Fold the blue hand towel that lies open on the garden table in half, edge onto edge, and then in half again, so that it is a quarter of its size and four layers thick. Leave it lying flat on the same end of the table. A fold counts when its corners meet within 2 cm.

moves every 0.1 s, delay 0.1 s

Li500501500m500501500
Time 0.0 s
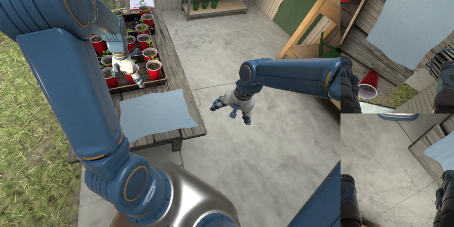C558 R562631333500600500415500553115t500428616i515570617m485570617e574534269 L454624373500600500585500447115t500572616i515429617m485429617e457526310

R492501501500507500500t500505500i500494500m500494500 L502501502500507500500t500495500i500506500m500506500
R480503503500518500500t500511500i500488500m500488500 L505504506500518500500t500488500i500512500m500512500
R472505504500524500500t500511500 L506506508500524500500i500512500m500512500
R470505505500526500500t500510499i500490499m500490499 L507507509500526500500t500489499i500511499m500511499
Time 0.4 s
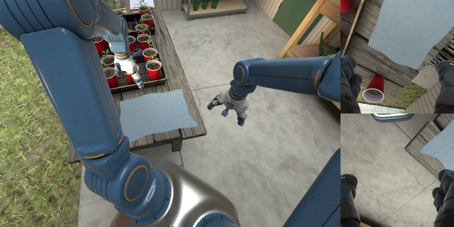C558 R556632334500600500426500567106t500435617i515563618m485563618e570534271 L455626375500600500574500433106t500565617i515437618m485437618e457527311

R469506504500527500500t500510499i500490499m500490499 L508508509500527500500t500490499i500511499m500511499
R470507504500527500500t500511500i500489500m500489500 L508508508500527500500t500489500i500511500m500511500
R470507504500527500500t500511500i500488500m500488500 L507509508500527500500t500488500i500512500m500512500
R469507505500527500500t500512500i500488500m500488500 L507510509500527500500t500488500i500512500m500512500
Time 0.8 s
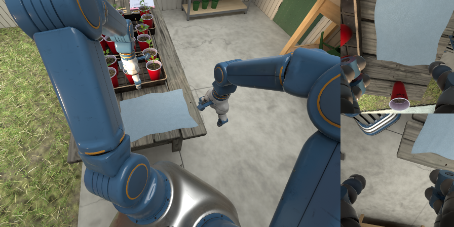C558 R543635335500600500459500591083t500446616i515552617m485552617e560534275 L459629379500600500541500409082t500553616i515449617m485449617e458530315

R469508505500527500500t500511500i500488500m500488500 L507511509500527500500t500488500i500512500m500512500
R470509504500527500500t500512500i500489500m500489500 L508511509500527500500t500491500i500508500m500508500
R470509504500527501500t500502500i500498500m500498500 L508512508500527500500t500495500i500504500m500504500
R469509504501527501500t500508499i500493499m500493499 L507512509500526500500t500498500i500502500m500502500
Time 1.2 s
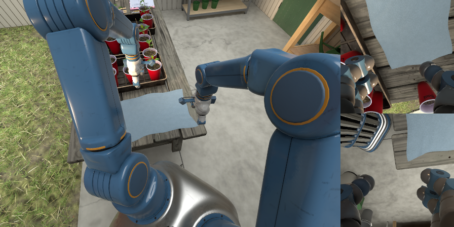C558 R529639337500600499500501600058t500458616i515540618m485540618e548536279 L462634383499600499500499400058t500541616i515460617m485460617e459534320

R470510504500527500500t500504500i500497500m500497500 L507512509500526500500t500498500i500502500m500502500
R470510505500526500500t500506499i500495499m500495499 L508512508500527500500t500492498i500507499m500507499
R470511505500526500500t500511497i500491498m500491498 L508513508500527500500t500497500i500503500m500503500
R470511504500527500500t500503500i500498500m500498500 L507515509500527500500t500496499i500504499m500504499
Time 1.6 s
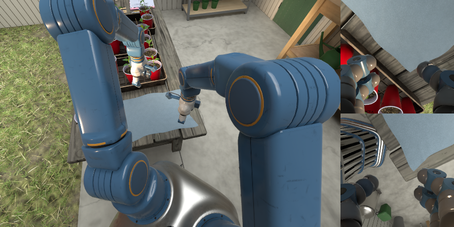C558 R516644340499600500540500592050t500463616i515536617m485536617e536540282 L465640387499600499459499409051t500537615i515464617m485464617e459538325

R469512504500527500500t500498501i500501501m500501501 L507516509500527500500t500492499i500507499m500507499
R469514505500527500500i500503501 L507517509500526500500t500501500i500499500m500499500
R470515504500527500500t500496501 L508518508500527500500t500502501i500499501m500499501
R470515504500526500500m500501500 L508519508500527500500i500497501m500497501
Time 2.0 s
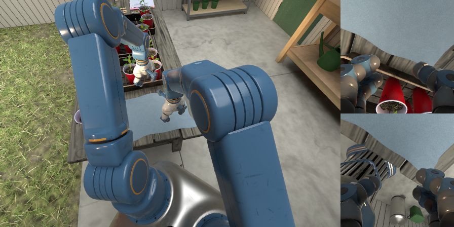C558 R502650342500600499574501567048t500464616i515535617m485535617e523547284 L469648391499600499426499433044t500534615i515467617m485467617e459544331

R470515504501526500500 L508520509500526500500
R470516504501527500500 L507520509500526500500
R478512503500520500500 L505515506500519499500
R491505501 L502506502501508499500
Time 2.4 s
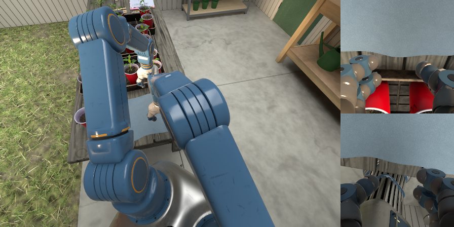C558 R489657343500600500594500533049t500463616i515535617m485535617e511555284 L472656395499600499406499467049t500537616i515465618m485465618e459552336

L501500500501502500500
hold
hold
R499512500500501500500 L499512503
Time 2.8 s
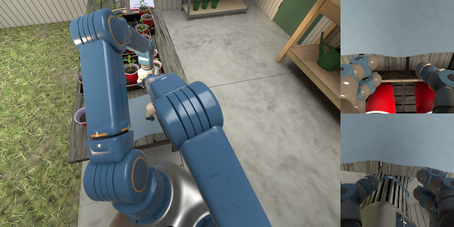C558 R488657343500600500595501530049t500463616i515535617m485535617e509557284 L472657396499600500404499471049t500537616i515465618m485465618e459554337

R499531500500502501500 L500530507500501500500
R500542501500502501500 L500542508
R500544501 L500545507500501500500
R499538499 L499539503
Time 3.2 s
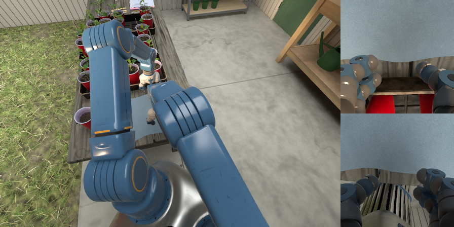C558 R488671344499600499596501527049t500463616i515535617m485535617e508564287 L472671398499600499404499472049t500537616i515465618m485465618e460562342

R499530499501500500500 L500530500
R500522500 L500522500
R500517500 L500517500
R500510500 L500510500
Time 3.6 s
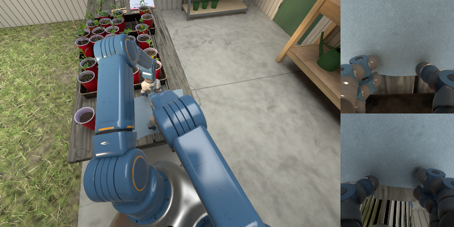C558 R488684344499600500596501527049t500463616i515535617m485535617e506575291 L472684399499600499404499472049t500537616i515465618m485465618e461573346

R500504499
hold
hold
hold
R500501500 L500501500
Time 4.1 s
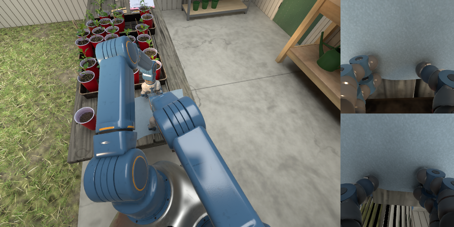C558 R488686343499600500596501527049t500463616i515535617m485535617e506577291 L472686399499600500404499472049t500537616i515465618m485465618e461575347

L500502500
R500502500 L500503499
R500502500 L500503499
R500502500 L499503500
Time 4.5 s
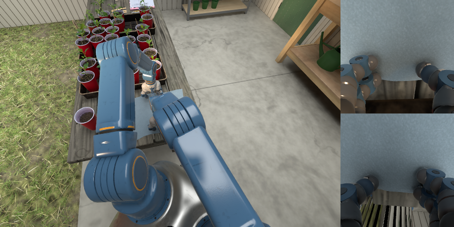C558 R488686344499600500596501527049t500463616i515535617m485535617e506577292 L472687399499600500404499472049t500537616i515465618m485465618e462576347

R500502500 L499503500
R500502500 Lm500499500
Li500499500
R500503500m500501500 L499503499
Ri500501500
hold
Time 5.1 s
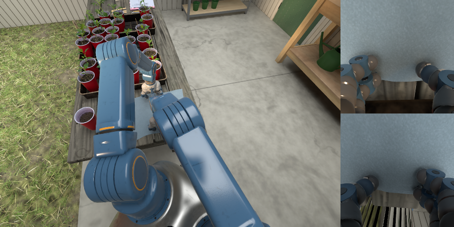C558 R488687344499600500596501527050t500463616i515535617m484535617e506578292 L472687399500600500404500472050t500537616i515465617m485465617e461576347

hold
Rt500504500i500497501m501498501 Lt500496500i500503500m500503500
R498502499t500505500i500496501m500496501 L498503499t500495500i500505500m500504500
R497503499i500495500 L497503499t500495500
R496503498t500506500i500494500m500495500 L496503498t500494500i500505500m500504500
R496503498t500506500i500494500m500495500 L496503498t500494499i500505500m500504500
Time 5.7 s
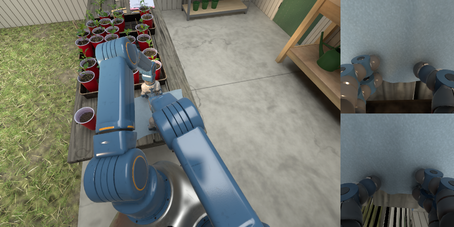C558 R487687344499600500596501527043t500467616i515532618m484533618e506578292 L472687399500600500404500472043t500533616i515468617m485467617e461576347

R497503498t500505500i500494500m500495500 L496503499m500504500
R497503498t500505500i500494500m500495500 L496503499t500494500i500504501m500504501
R497503498t500505500i500494500m500495500 L496504498i500504500
R497503498t500505500i500494500m500495500 L496504498t500496500i500504500m500504500
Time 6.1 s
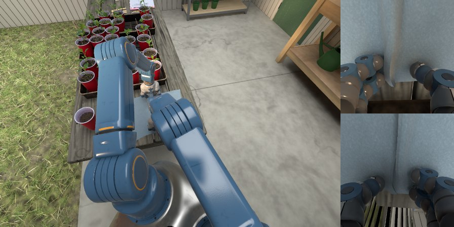C558 R486687343499600500596501527032t500473616i515526618m484528617e505578291 L470687399500600500404500473034t500528616i515472617m485471617e460576347

R496503499t500505500i500494500m500495500 L496504498t500495500i500505500m500505500
R496503499t500505500i500494500m500495500 L496503498t500494500i500505500
R497503498t500505500i500494500m500495500 L495503498m500504500
R497504498t500505500i500494500m500495500 L495504499t500494499i500505500m500504500
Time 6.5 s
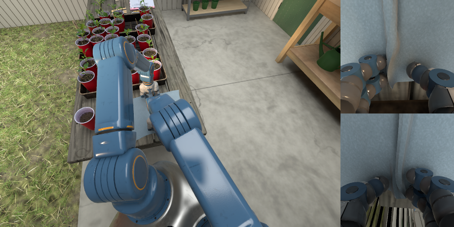C558 R484687343499600500596501527021t500478616i515520618m484523617e504578291 L469687398499600500404499473024t500523616i515477617m485475617e459576347

R497503498t500505500i500494500m500495500 L496504499t500494499i500504500m500504500
R497503498t500505500i500494500m500495500 L496504499t500495500i500504501
R497504498t500505500i500495501m500495500 L496503499t500495500i500504501m500503501
R497504498m500495500 L496503498t500495500i500504501m500503501
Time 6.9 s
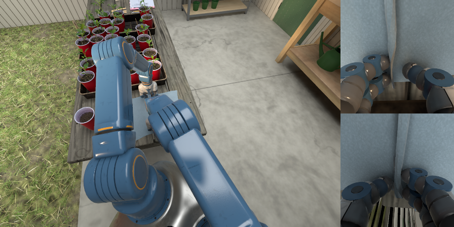C558 R483687343499600501596501527009t500484616i515514618m485518617e503579291 L467687398499600500404500472015t500518616i515482617m485480617e458576347

R497503498m500495501 L496504498i500505500m500504501
R497503498t500505497i500494500m500496498 L496504498i500505501m500504500
Rt500509495i500490498m500493496 Lm500505500
Lm500505501
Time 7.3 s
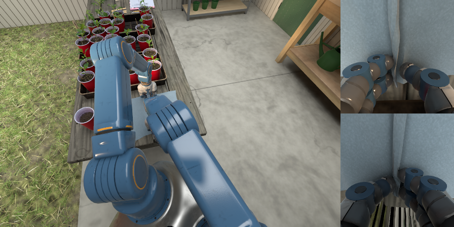C558 R482687342499600501596501527001t500487615i515509618m485512617e503579290 L467687398500600500404500472006t500514616i515487618m485484617e458575347

R499504499t500504498i500495499m500498498 L498505499t500496498i500502498m500502499
Rt500502499i500498499m500501500 Lt500491495i500506496m500505497
Rt500501500i500499500 Lt500490495i500508497m500505496
Rt500501500m500502501 Lt500493497i500505499m500503498
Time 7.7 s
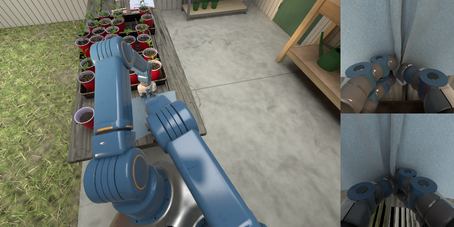C558 R482687342499600501596501527000t500489614i515505618m485510615e503579290 L466687398499600500404499472000t500511615i515490616m485488616e458575347

Rm500500501 Lt500497499i500502500m499500500
R500502500t500503499 L501502500
R500496500t500505498i500498499m500498500 L501497500i499501501m500499501
R500489500i500497498m500497499 L501489500
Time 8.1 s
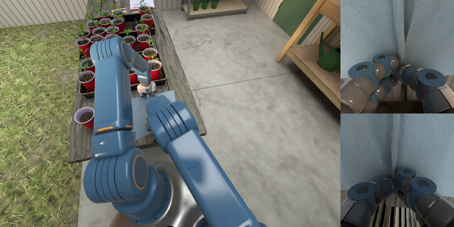C558 R482687342499600501596501527000t500489615i516505618m485511616e503579290 L466687397499600500404499472000t500509614i516492616m485489615e458575346

R500478499t500505498m500496500 L501477500
R500469498i499496498m500496501 L500468500i499502500
R499464500 L500465500t500498499
R500467500 L500467500
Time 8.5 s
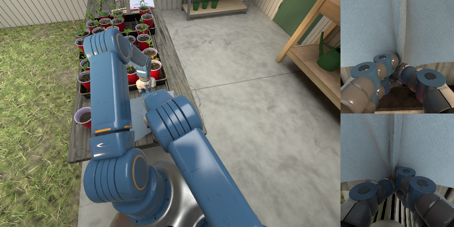C558 R482676342499600500596501527000t500490615i517505618m485509617e503572288 L466676397499600500404499472000t500509614i516492618m485489616e457568344

R500480500t500505498i498496498m500496501 L500479500
R500493500 Li499502500
hold
Rt500505497i498495497m501495498 Lm500501500
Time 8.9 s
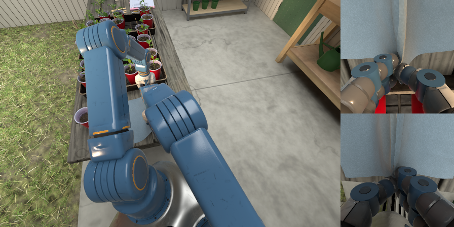C558 R482668342499600500596501527000t500491615i517506619m484508620e504565286 L466669397499600500404499472000t500508614i516492619m485489616e457562341

R500500499i498494497 Li499503499
Rt500505497
hold
Lm500501499
Lt500498499
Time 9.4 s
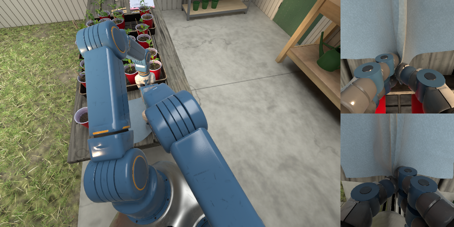C558 R482669342499600500596501527000t500491615i517506619m484507619e504565286 L466669397499600500404499472000t500508614i516493619m485489616e457562341

hold
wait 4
R500512500 L500511499
R500524500 L500523499
R500527500 L499528500
